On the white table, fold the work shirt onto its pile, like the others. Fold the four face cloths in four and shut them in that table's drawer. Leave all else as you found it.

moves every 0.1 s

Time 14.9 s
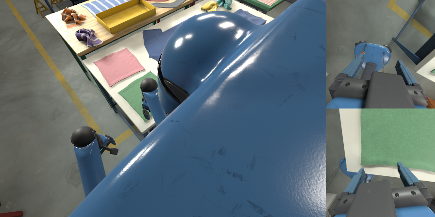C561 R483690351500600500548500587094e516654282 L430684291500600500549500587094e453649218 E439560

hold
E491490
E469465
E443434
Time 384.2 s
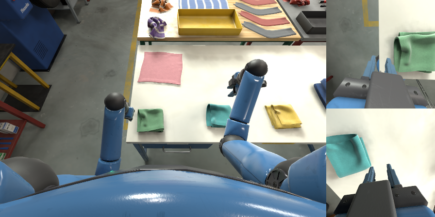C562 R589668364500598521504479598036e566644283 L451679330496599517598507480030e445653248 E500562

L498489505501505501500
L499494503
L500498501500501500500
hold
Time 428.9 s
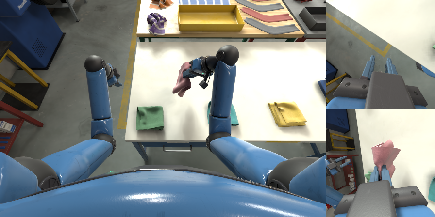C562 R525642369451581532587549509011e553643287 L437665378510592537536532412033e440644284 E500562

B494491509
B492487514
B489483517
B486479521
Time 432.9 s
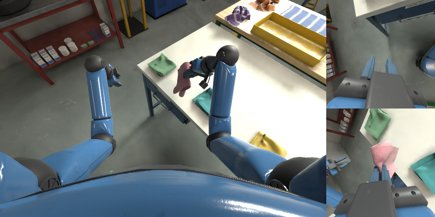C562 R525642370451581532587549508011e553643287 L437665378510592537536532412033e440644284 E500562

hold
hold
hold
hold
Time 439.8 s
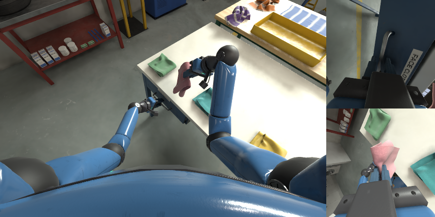C562 R525642369451581532587549508011e553643287 L496717377563557553544418537020e449648276 E500562

hold
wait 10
L500498500
L499498499
L498498498
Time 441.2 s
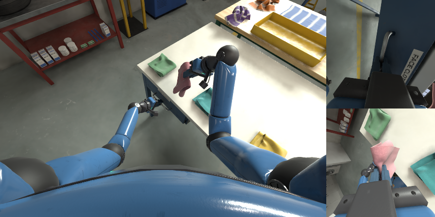C562 R525642369451581532587549508011e553643287 L495718377563557553543418537010e449648275 E500562

L496498497
L493498495
L491498493
L490498492
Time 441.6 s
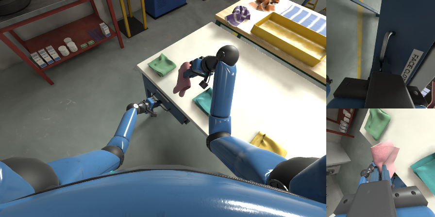C562 R525642369451581532587549508011e553643287 L493718375563557553544418537010e448649273 E500562

L488498490
L486498489
L484498487
L483498486
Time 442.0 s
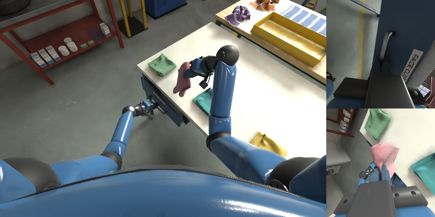C562 R525642369451581532587549508011e553643287 L487718370563557553544418537010e446650267 E500562

L482498486
L482498486
L482498486
L482498486
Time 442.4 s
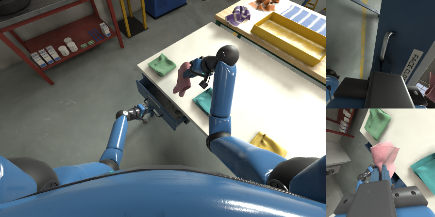C562 R525642369451581532587549508011e553643287 L480718364563557552544418537010e444652260 E500562

L482498486
L482498486
L482498486
L482498486
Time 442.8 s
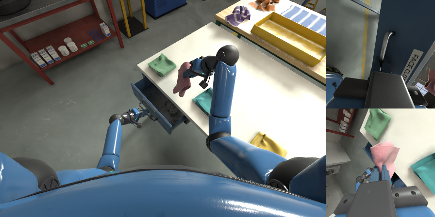C562 R525642369451581532587549508011e553643287 L472718357563557552544418537010e444653253 E500562

L482498486
L482498486
L482498486
L482498486
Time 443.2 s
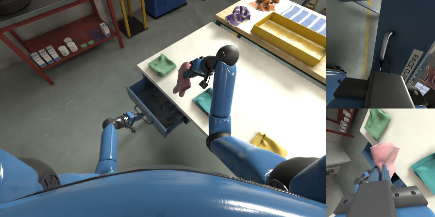C562 R525642369451581532587549508011e553643287 L465718352563557552544418537010e444653248 E500562

L482498486
L482498486
L482498486
L482498486
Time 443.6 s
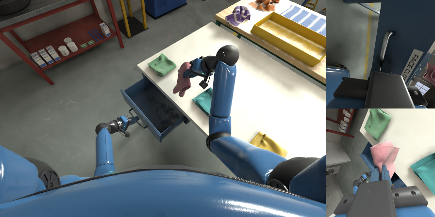C562 R525642369451581532587549508011e553643287 L457718345564557552543418537010e445653244 E500562

L482498486
L483498486
L486498489
L489498491
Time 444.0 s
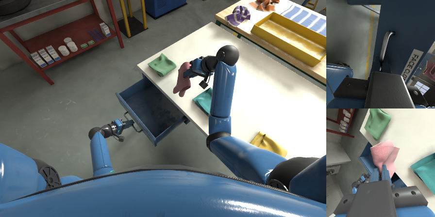C562 R525642369451581532587549508011e553643287 L450718339564557552543418537010e446653242 E500562

L491498493
L494498496
L497498498
hold
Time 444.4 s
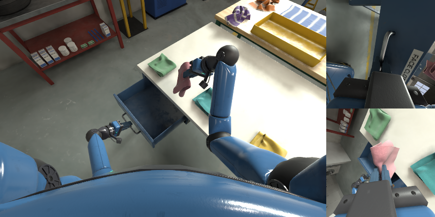C562 R525642369451581532587549508011e553643287 L448718337563557552543418537010e446653242 E500562

hold
L498498499
L497498498
L495498497
L495498496
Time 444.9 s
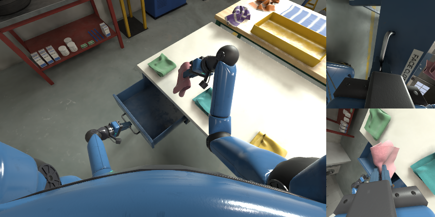C562 R525642369451581532587549508011e553643287 L447718336563557552543418537010e447653242 E500562

L495498496
L495498496
L494498496
L494498496
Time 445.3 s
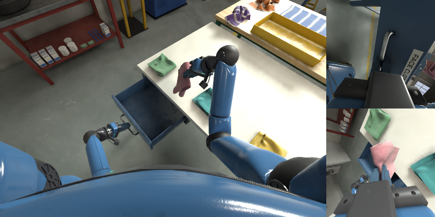C562 R525642369451581532587549508011e553643287 L445718334563557552543418537010e447653241 E500562

L495498496
L495498496
L495498496
L495498496
